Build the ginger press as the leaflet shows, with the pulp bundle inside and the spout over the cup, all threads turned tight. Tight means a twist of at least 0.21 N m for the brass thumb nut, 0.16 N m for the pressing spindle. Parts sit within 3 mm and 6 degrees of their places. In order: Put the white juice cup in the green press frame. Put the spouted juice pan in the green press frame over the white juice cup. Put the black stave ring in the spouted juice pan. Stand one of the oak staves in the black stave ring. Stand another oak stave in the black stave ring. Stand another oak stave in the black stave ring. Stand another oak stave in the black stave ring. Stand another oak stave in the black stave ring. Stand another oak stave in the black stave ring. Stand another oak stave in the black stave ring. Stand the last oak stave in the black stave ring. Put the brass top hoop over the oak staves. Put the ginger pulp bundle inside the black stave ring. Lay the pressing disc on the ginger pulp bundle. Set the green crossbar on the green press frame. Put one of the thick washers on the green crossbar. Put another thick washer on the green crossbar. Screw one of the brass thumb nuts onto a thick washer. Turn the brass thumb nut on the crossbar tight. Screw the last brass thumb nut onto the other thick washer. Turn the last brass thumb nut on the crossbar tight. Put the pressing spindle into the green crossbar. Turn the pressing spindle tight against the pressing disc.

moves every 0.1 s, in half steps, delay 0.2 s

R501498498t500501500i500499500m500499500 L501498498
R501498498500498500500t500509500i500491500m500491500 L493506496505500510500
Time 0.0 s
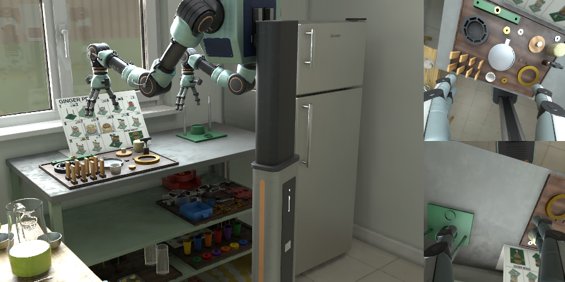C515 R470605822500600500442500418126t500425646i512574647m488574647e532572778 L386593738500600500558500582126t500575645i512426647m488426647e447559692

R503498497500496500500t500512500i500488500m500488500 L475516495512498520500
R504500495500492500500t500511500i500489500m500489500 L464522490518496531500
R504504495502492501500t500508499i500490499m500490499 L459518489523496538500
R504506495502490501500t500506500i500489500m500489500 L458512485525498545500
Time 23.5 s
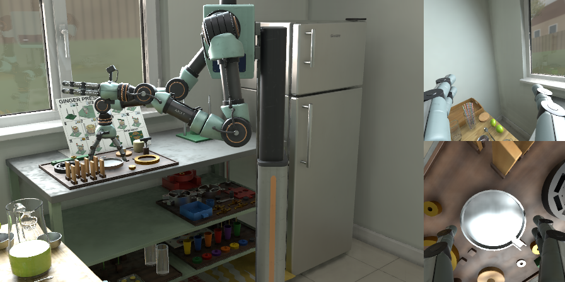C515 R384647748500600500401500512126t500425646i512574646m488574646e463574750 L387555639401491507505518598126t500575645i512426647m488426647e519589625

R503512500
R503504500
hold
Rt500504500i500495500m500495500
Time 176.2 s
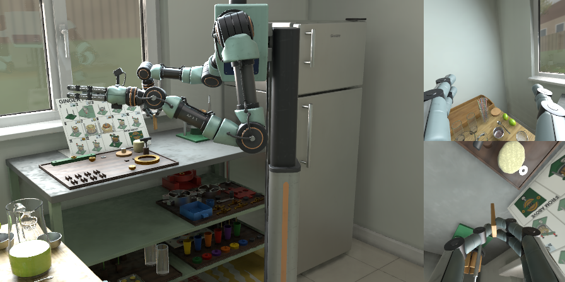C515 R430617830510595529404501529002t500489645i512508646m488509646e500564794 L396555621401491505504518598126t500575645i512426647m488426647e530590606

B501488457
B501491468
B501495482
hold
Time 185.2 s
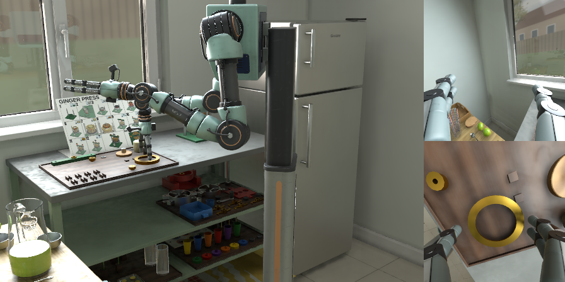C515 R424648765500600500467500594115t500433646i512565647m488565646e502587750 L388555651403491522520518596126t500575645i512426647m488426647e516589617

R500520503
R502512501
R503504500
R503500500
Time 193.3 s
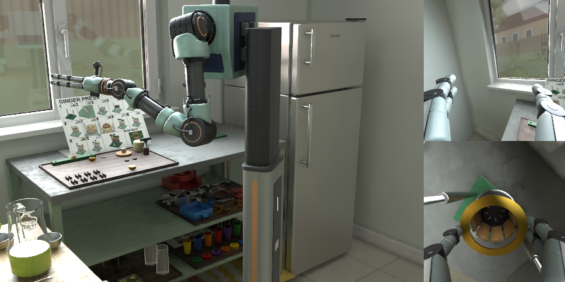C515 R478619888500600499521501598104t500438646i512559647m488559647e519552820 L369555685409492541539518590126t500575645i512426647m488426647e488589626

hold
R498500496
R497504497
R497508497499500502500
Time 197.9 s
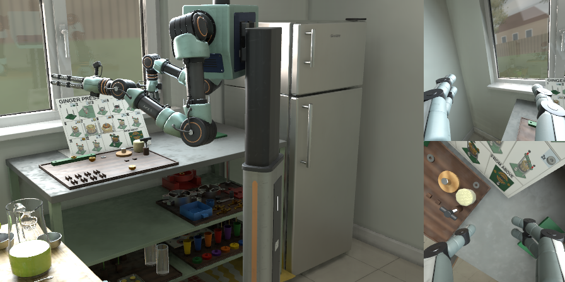C515 R423612825499600501515500599058t500461645i512536646m488536646e495573791 L369555685409492541539518590126t500575645i512426647m488426647e488590627

R448558419500508500500
R467554449500506500500
R488534477
R498512493500502500500
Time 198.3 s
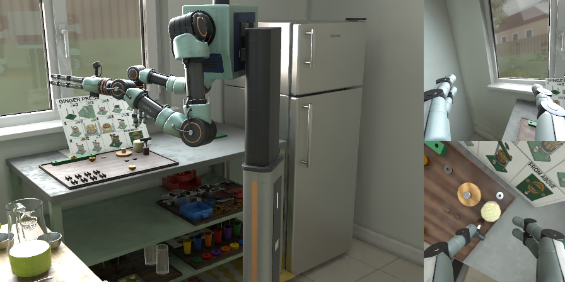C515 R410624807500600500521500598062t500460646i512539647m488539646e484574775 L369555685409492541539518590126t500575645i512426647m488426647e488590627

hold
hold
R501498498
hold
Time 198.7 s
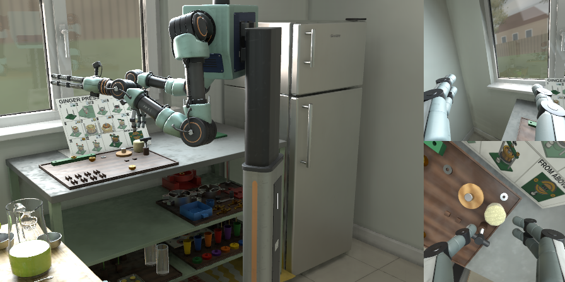C515 R409627805500600500523500597062t500460646i512539647m488539646e482574773 L369555685409491541539518590126t500575645i512426647m488426647e488589626

R501502498 L501502498
R503516500e500518500 L503516500e499518502
R503532500e500536500 L503534500e499536502
R503544500e499546502 L503546500e499548502
R500542500e497542500 L501542498e496546502
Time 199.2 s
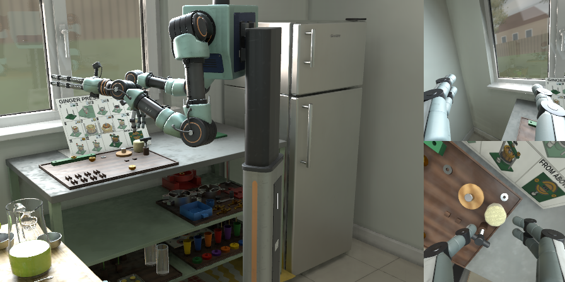C515 R409628805500600500523500597062t500460646i512539647m488539646e482575773 L369557685409491541539518590126t500575645i512426647m488426647e488590626

R501536498e497540500 L501534498e496542502
R503520500e498526499 L501518498e496526502
L503502500
R503498500
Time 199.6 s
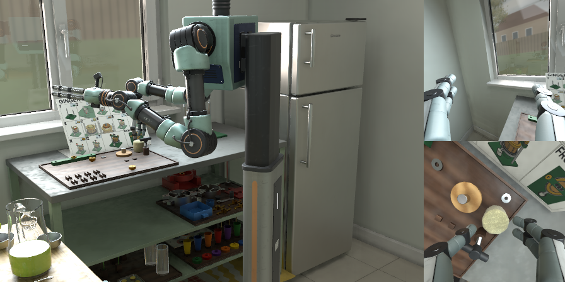C515 R409638805500600500523500597062t500460646i512539647m488539646e482584773 L369566685409492541539518590126t500575645i512426647m488426647e488600626

L504500498
hold
hold
R503508500
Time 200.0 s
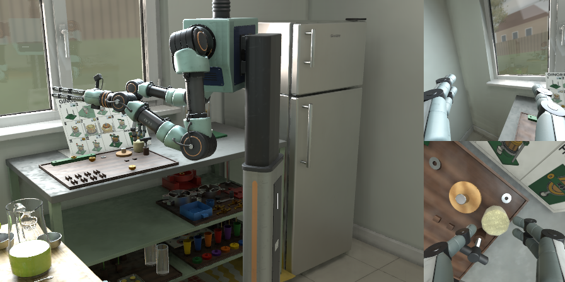C515 R409638805500600500523500597062t500460646i512539647m488539646e482585773 L369566685409491541539518590126t500575645i512426647m488426647e488601626

R504520501
R504528501
R503524500
R503514500
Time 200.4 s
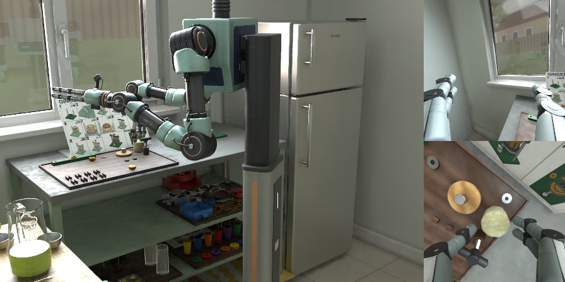C515 R409640805500600500523500597062t500460646i512539647m488539646e482586773 L369567685409492541539518590126t500575645i512426647m488426647e488601626

R503506500
hold
hold
R501498498t500502500i500498500m500498500
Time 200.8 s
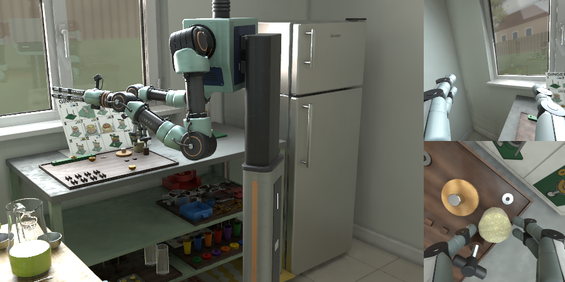C515 R410644805500600500523500597062t500460646i512539647m488539646e483586773 L369567685409492541539518590126t500575645i512426647m488426647e488601626

Rt500510500i500490500m500490500
Rt500503500i500498500m500498500
Ri500499500m500499500
Rt500500499i500495500m500501500
Rt500501500i500495500
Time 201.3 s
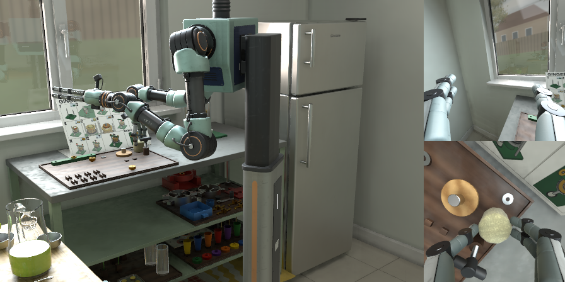C515 R410644805500600500523500597053t500465646i512535647m488535646e483586773 L369567685409491541539518590126t500575645i512426647m488426647e488601626

Rt500501500i500495500
Rt500504500m500497500
Rt500511498i500494498m500492499
Rt500516496i500489497m500488498
Ri500488497
R502498501t500516496i500487497m500488498
R503498503
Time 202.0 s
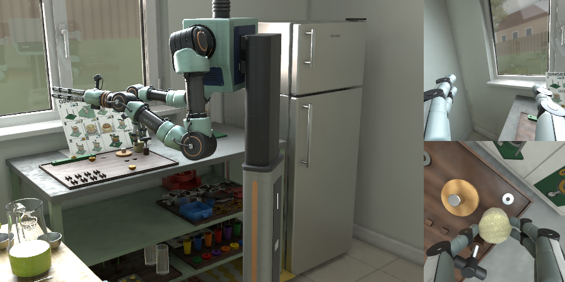C515 R410644805500600500523500597049t500467645i512532646m488533646e483586773 L369567685409492541539518590126t500575645i512426647m488426647e488601626

hold
hold
R503486500
R504472501
R509452508
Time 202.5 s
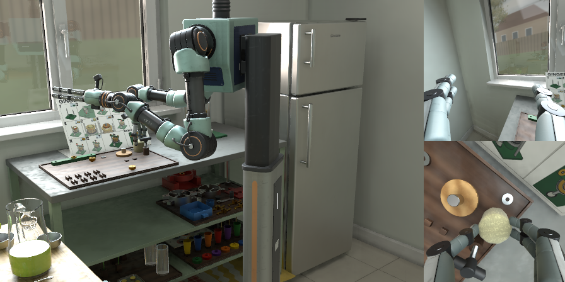C515 R410644805500600500523500597048t500467645i512532646m488533646e483586773 L369567685409491541539518590126t500575645i512426647m488426647e488601626

R521436518500502503500
R543428542499504504500
R565430563498504506500
R585438582498504506500
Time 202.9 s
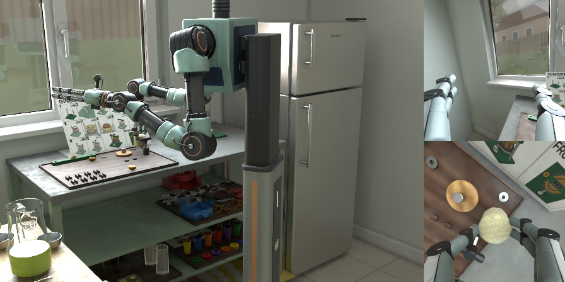C515 R411636807499600500523500597048t500467645i512532646m488533646e484586775 L369567685409492541539518590126t500575645i512426647m488426647e488601626

R596448591498504506500
R600456592497506503500
R601458591497506500500
R603458589498506496500
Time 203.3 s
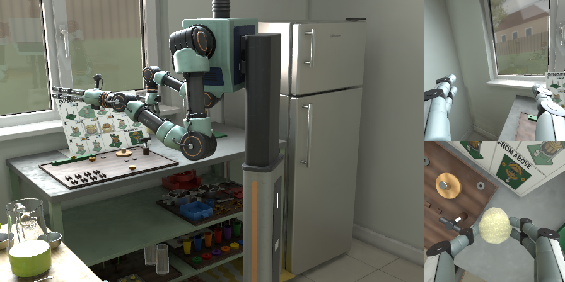C515 R427624822495600499526502597048t500467645i512532646m488533646e499587789 L369567685409491541539518590126t500575645i512426647m488426647e488601626

R600458587498506493500
R598456585498508490500
R602454586498510487500
R598454588499512489500
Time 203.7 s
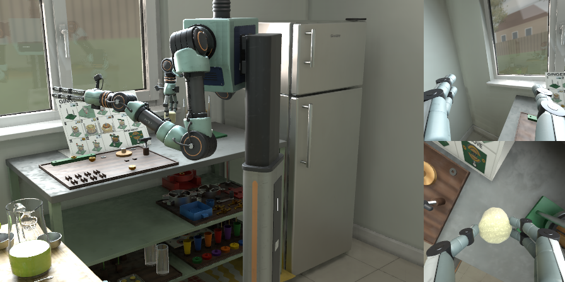C515 R447616841496600498530503595048t500467645i512532646m488533646e518579808 L370567685409491541539518590126t500575645i512426647m488426647e488601626

R595454596501514490500
R580460604502516494500
R565468610504520498500
R542488609505520504500
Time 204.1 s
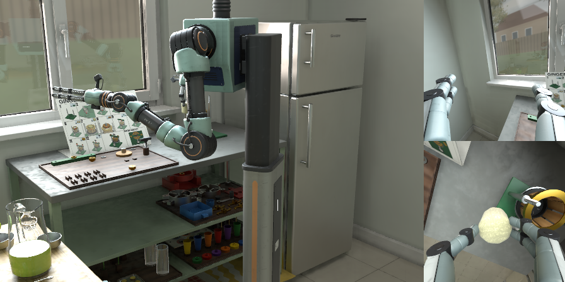C515 R467607860504600497538502593048t500467645i512532646m488533646e531565820 L370567685409491541539518590126t500575645i512426647m488426647e488601626

R521506599506518505500
R507526569506512505500
R501532540505508504500
R499524517
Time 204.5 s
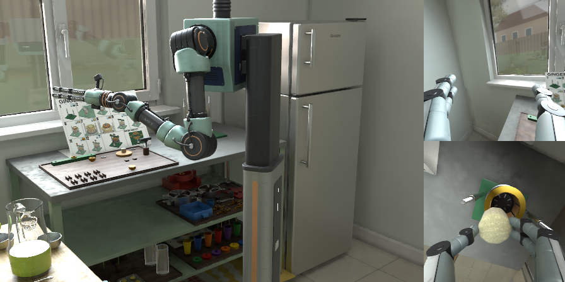C515 R477604882502600498550501587048t500467645i512532646m488533646e527557824 L370567685409491541539518590126t500575645i512426647m488426647e488601626

hold
hold
hold
hold
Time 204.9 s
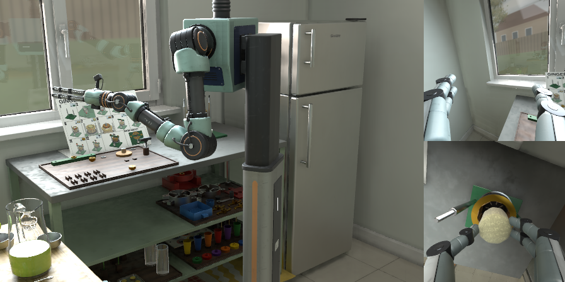C515 R477609889500600499553501585048t500467645i512532646m488533646e522557824 L369567685409492541539518590126t500575645i512426647m488426647e488601626

hold
R500496494
hold
R501496493
hold
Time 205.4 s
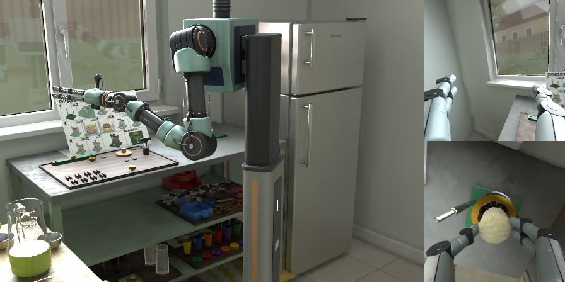C515 R477609888500600500553500585048t500467645i512532646m488533646e523558823 L369567685409492541539518590126t500575645i512426647m488426647e488601626

hold
hold
R501512498
R503530497
R501542496
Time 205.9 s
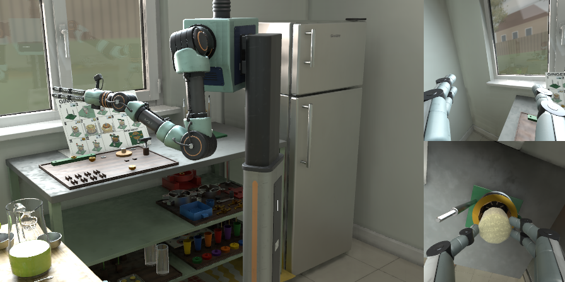C515 R476609888500600500553500585048t500467645i512532646m488533646e523558823 L370567685409491541539518590126t500575645i512426647m488426647e488601626

R501538496
R501530496
R503522497t500512498i500490499m500491499
R503510497t500504500i500497500m500497500
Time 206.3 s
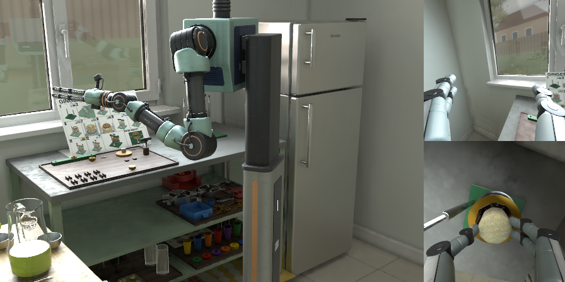C515 R476617888500600500553500585048t500467645i512532646m488533646e522560822 L369567685409492541539518590126t500575645i512426647m488426647e488601626

Rt500499500i500501500m500501500
Rt500498500i500502500m500502500
Rt500497500i500503500m500503500
Rt500497500i500503500m500503500
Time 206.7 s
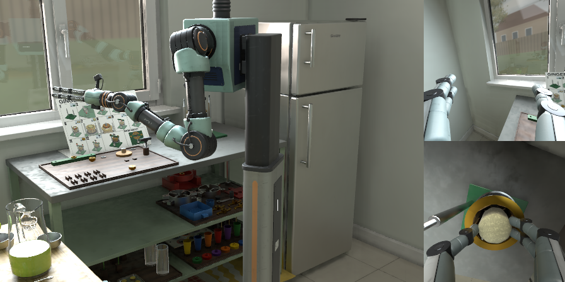C515 R477621888500600500553500585050t500466646i512533647m488534647e521561822 L369567685409492541539518590126t500575645i512426647m488426647e488601626

Ri500503500m500502500
hold
Rt500499500i500502500
hold
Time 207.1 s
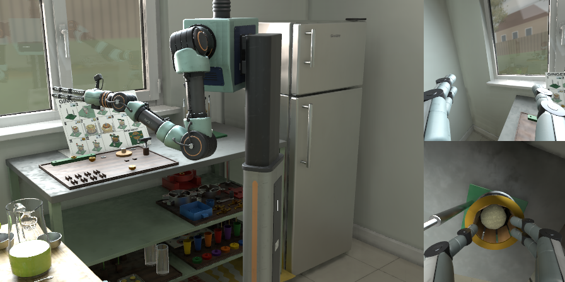C515 R477621888500600500553500585057t500462645i512536647m488537647e521561822 L370567685409492541539518590126t500575645i512426647m488426647e488601626

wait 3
R503496497
hold
hold
R503466497501494498500
R501436496503486500500
R502426494503466500500
R505440491504442498500
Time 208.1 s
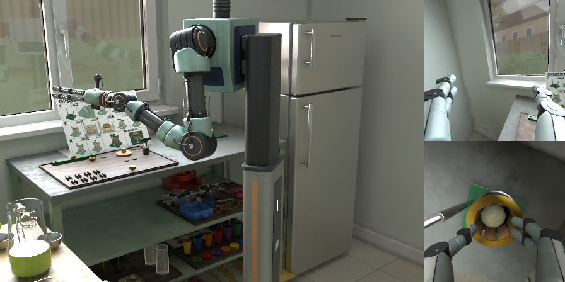C515 R477617888500600501551499586058t500462645i512537647m488537647e522561822 L369567685409492541539518590126t500575645i512426647m488426647e488601626

R505454491508422496500
R506464490510410495500
R506474490508404494500
R508480491508402491500
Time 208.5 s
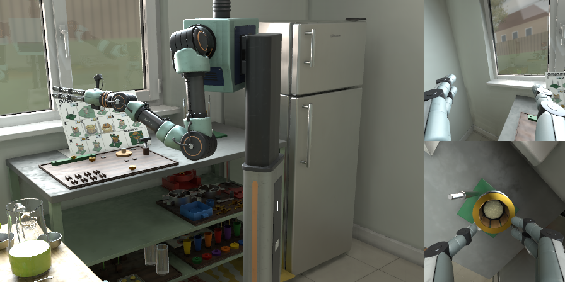C515 R477606887501600505510495599058t500462645i512537647m488537647e527557824 L370567685409491541539518590126t500575645i512426647m488426647e488601626

R508484491508402488500
R508486488509404486500
R508488488507404485500
R506492487509404484500
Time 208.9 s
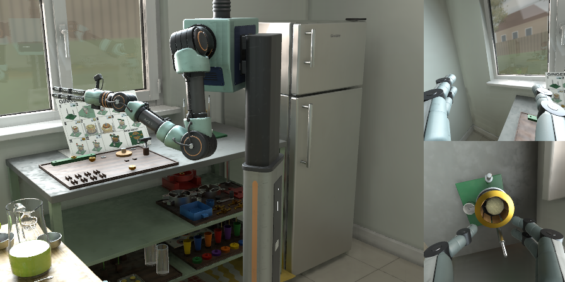C515 R478602886502599512444491582058t500462645i512537647m488537647e534556824 L370567685409491541539518590126t500575645i512426647m488426647e488601626

R505494488507404482500
R505496488508406481500
R505496488508404478500
R503498487507404477500
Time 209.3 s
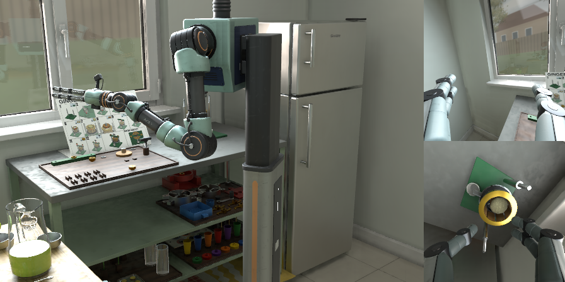C515 R479601884503598520404497528058t500462645i512537647m488537647e540553824 L370567685409491541539518590126t500575645i512426647m488426647e488601626

R502500488508406475500
R499502489509406474500
R496506489510406472500
R490510487510410472500
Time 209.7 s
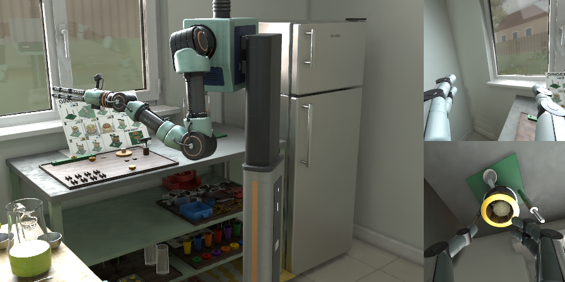C515 R480601882504596528409514462058t500462645i512537647m488537647e545551824 L369567685409491541539518590126t500575645i512426647m488426647e488601626

R485518487513408472500
R479524488515408470500
R472532490516414472500
R469538490516424474500
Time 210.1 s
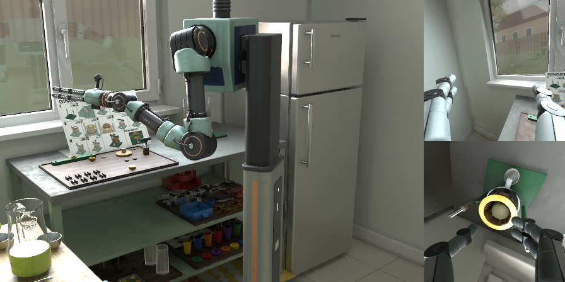C515 R477605881501593538454534418058t500462645i512537647m488537647e548551824 L369567685409492541539518590126t500575645i512426647m488426647e488601626

R474542494514444480500
R483540496510464485500
R491524498506482492500
hold
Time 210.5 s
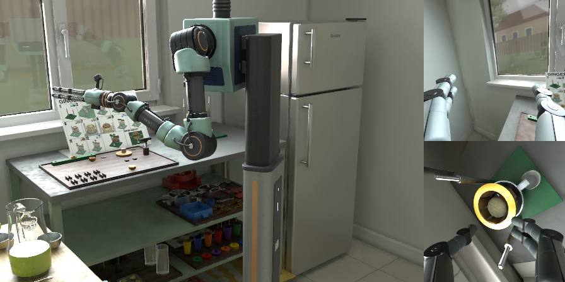C515 R471613880496589546502546411058t500462645i512537647m488537647e546560819 L369567685409492541539518590126t500575645i512426647m488426647e488601626

hold
hold
R501514496
R501534496499502502500
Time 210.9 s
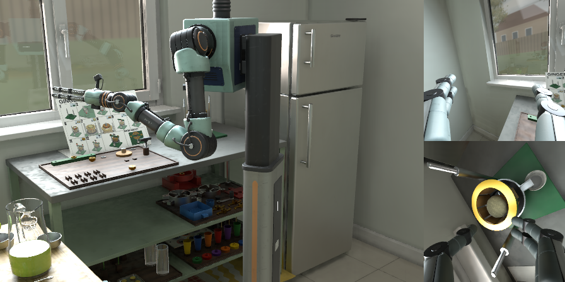C515 R470615880496588548508548412058t500462645i512537647m488537647e545564818 L370567685409491541539518590126t500575645i512426647m488426647e488601626

R501552496
R501558498
R501554498
R501540498
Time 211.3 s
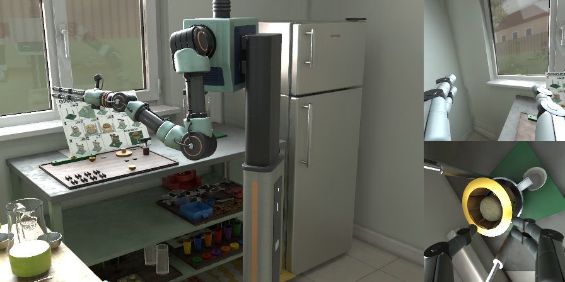C515 R470623880496588547507547412058t500462645i512538647m488537647e543568815 L369567685409492541539518590126t500575645i512426647m488426647e488601626

R501526496
R501516496
hold
R504500498
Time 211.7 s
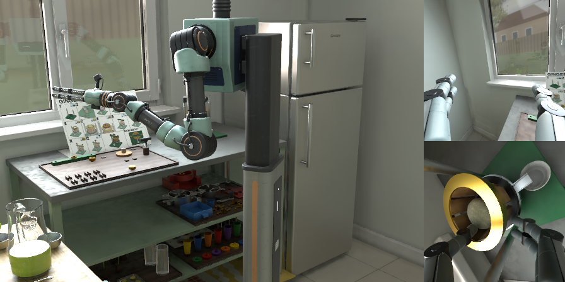C515 R470632880496588547507547412058t500462645i512538647m488537647e541574811 L369567685409492541539518590126t500575645i512426647m488426647e488601626

R506500500
R507500498
R510500498
R513500498
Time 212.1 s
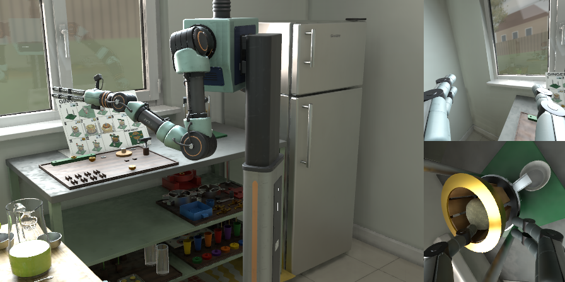C515 R471632880496588547507547412059t500461645i512537647m488537647e541574811 L369567685409492541539518590126t500575645i512426647m488426647e488601626

hold
Ri500501500
hold
R503500497t500501500
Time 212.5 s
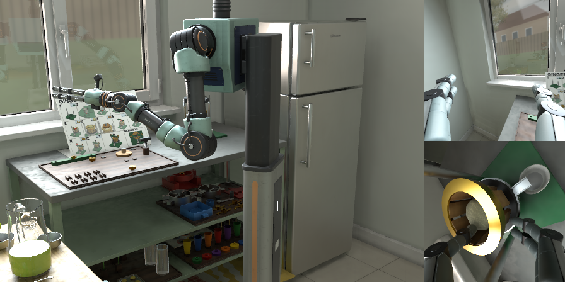C515 R472632880496588547507547412059t500461645i512537647m488537647e543573812 L370567685409491541539518590126t500575645i512426647m488426647e488601626

R503494497
R503462497i500502500
R503428497t500505500i500496500m500496500
R503412497t500512500i500488500m500488500
R502422494t500512500m500488500
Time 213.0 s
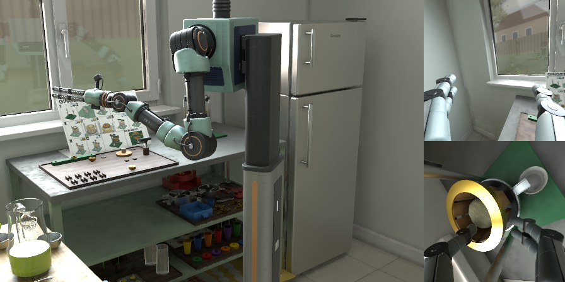C515 R472627880496588547507547412059t500461645i512538647m488537647e544572813 L369567685409492541539518590126t500575645i512426647m488426647e488601626

R500426482500504500500t500511500i500502500m500489500
R497432466497508500500t500504499i500497499m500496499
R490442444493512502500t500503500i500496500m500497500
R479458425490516502500t500502500i500495500m500498500
